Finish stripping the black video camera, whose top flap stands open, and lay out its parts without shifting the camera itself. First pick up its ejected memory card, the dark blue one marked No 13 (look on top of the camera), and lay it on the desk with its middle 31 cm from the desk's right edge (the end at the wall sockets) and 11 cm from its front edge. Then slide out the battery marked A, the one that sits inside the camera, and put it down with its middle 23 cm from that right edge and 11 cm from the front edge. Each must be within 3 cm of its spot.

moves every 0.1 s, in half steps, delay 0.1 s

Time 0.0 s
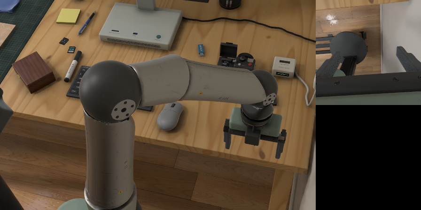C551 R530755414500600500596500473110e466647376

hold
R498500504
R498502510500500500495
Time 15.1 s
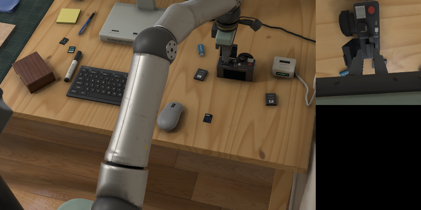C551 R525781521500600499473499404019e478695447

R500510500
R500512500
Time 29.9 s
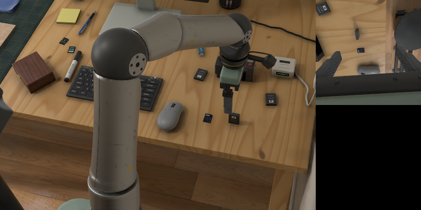C551 R524754461500600500473499404110e467653402

hold
hold
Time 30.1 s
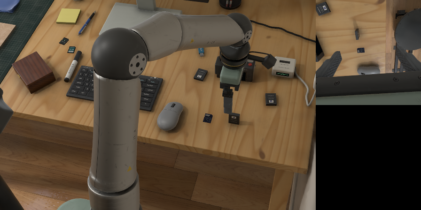C551 R524754461500600499473499404110e467653402

hold
hold
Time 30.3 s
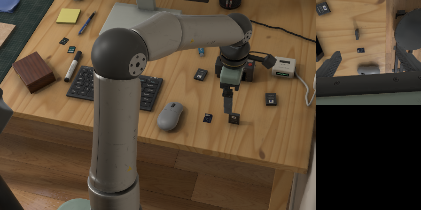C551 R524754461500600499473499404110e467653402

done
